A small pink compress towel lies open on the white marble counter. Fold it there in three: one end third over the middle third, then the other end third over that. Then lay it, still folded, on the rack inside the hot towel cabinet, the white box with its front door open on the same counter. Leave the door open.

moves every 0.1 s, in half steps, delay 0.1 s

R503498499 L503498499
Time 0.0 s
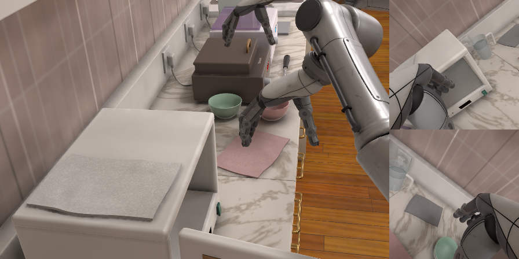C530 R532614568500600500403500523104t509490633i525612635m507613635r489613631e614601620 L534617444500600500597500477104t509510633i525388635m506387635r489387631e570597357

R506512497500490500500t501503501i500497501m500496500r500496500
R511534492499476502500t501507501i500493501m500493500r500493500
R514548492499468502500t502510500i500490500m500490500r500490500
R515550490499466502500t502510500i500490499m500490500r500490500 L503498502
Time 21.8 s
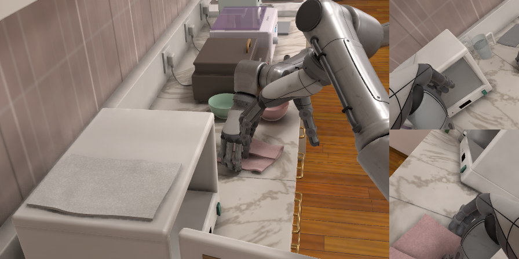C530 R520681521501600503448503415040t514522635i524579636m506578635r489580631e600636596 L534617444500600500597500477104t509510633i525388635m506387635r489387631e570597357

R502502501t502512500i500489500m500489500r500489500
Rt502512500m500489500r500489500
Rt501506499i500493499m500494499r500496500
Rt500502499i500497499r500496500
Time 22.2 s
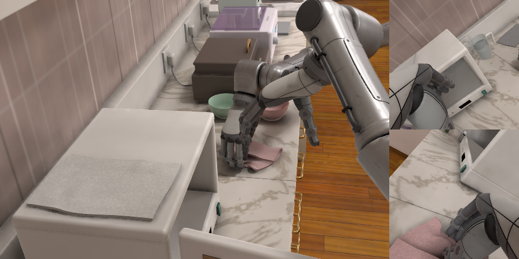C530 R520681521501600503448503415016t516533635i525566636m506565636r489566631e600635595 L534617444500600500597500477104t509510633i525388635m506387635r489387631e570597357

Rt501514496i499491498m500497499r500494500
Rt503525491i498487495m500494497r500493500
Rt504532486i498483493m500491496
Rt502524489i498486494m500493497r500497500
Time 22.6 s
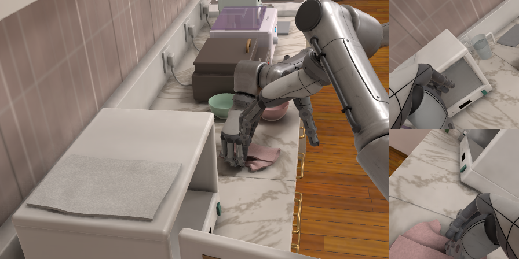C530 R520681521501600503448503415003t517542633i524560634m506561634r489560631e600635595 L534617444500600500597500477104t509510633i525388635m506387635r489387631e570597357

Rt502521491i498488495m500494498
R503500502t501517493i498490496m500495498
R504486505t501515495i499491497m500495499r500499500
R507470508497500501500t501512496i499492498m499496499r500499500
R511460517494498503500t500510497i499493498
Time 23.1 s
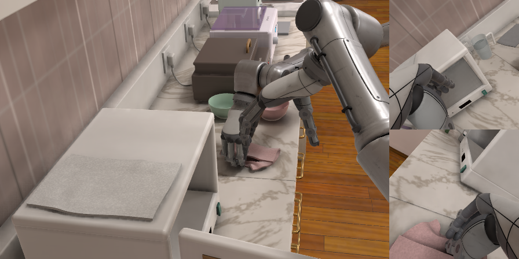C530 R521680521501600502448503415002t517543632i524560634m507561634r489558631e600635596 L534617444500600500597500477104t509510633i525388635m506387635r489387631e570597357

R518460526490496506500t500508498i500495499r500498500
R523470538489494508500t500505499i500497499m500498500
R528484545487492507500t500503499e538490542
R528500548492490502500t500502500i500498500r500499500e533490535
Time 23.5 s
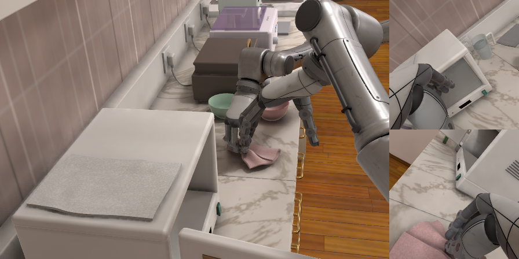C530 R523673526497600496451495413002t517543633i525559635m506561635r489556631e605633603 L534617444500600500597500477104t509510633i525388635m506387635r489387631e570597357

R526512544501490498500t500501500r500499500
R520520534509492496500t499500500i500499500
R513522521513494493500r500498500
R506514510510498494500
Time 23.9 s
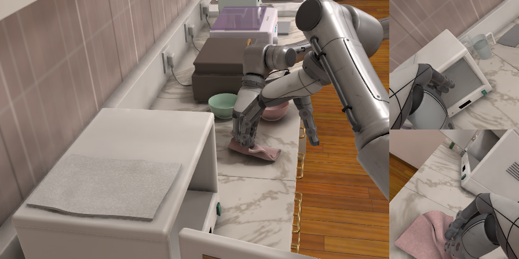C530 R528675535497600496457495410002t517541634i525559636m506561635r489555631e612631609 L534617444500600500597500477104t509510633i525388635m506387635r489387631e570597357

R503506504r500499500
hold
Rt500501500
R503500502
R502486501491496504500t500500501
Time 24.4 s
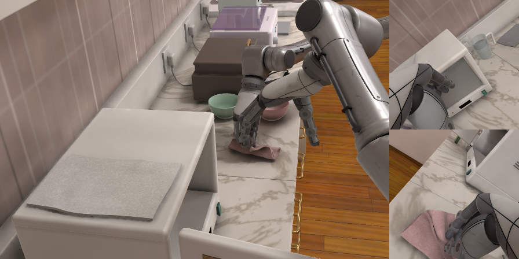C530 R529677536500600500457500410003t517541634i525559635m506560635r489554632e611630609 L534617444500600500597500477104t509510633i525388635m506387635r489387631e570597357

R501470503479492509500
R502470513474488510500
R505478524471484511500t500501499i500499500r500499500
R509492530469482510500m500498500
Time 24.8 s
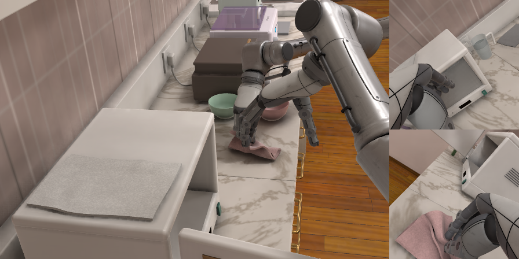C530 R529672537495599488463487408003t517540635i525559635m506560635r489554632e614631611 L534617444500600500597500477104t509510633i525388635m506387635r489387631e570597357

R510504531470486509500
R507506520481492505500
hold
hold
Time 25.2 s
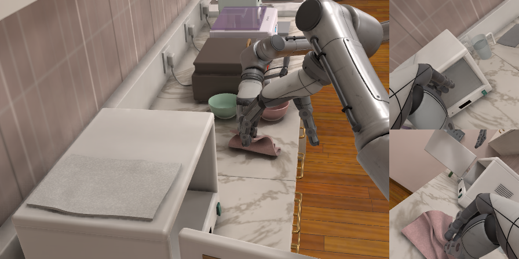C530 R530672542490594468474466410003t517540634i525558635m506559636r489553632e620636612 L534617444500600500597500477104t509510633i525388635m506387635r489387631e570597357

R503500499500500500500
hold
hold
hold
